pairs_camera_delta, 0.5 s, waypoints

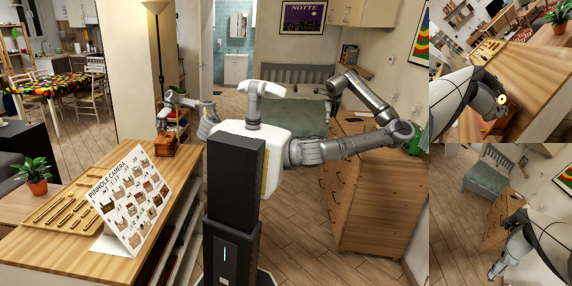R 608 -133 1428, 0 91 42, 49 -37 79, 104, tips 9 -10 133, 25 112 135, 7 113 135, -11 113 131. L -359 -98 1833, -1 91 42, 46 -37 81, 27, tips 15 -29 134, 25 -72 135, 7 -73 135, -11 -43 71. Base. Camera 808, 0 -91 -42

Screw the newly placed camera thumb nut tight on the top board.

R: position x=-1 y=+0 z=+0 rotation rx=+0.1 ry=+0.0 rz=+0.0 | L: position x=-1 y=+0 z=+0 rotation rx=+0.2 ry=+3.1 rz=+1.1 grip=-16 thumb thumb_x=+1 thumb_y=-9 thumb_z=+1 index index_x=+0 index_y=+7 index_z=+1 middle middle_x=+0 middle_y=+8 middle_z=+0 ring ring_x=+0 ring_y=+0 ring_z=-1 | base forward=+0 left=+0 turn_left=+0.0
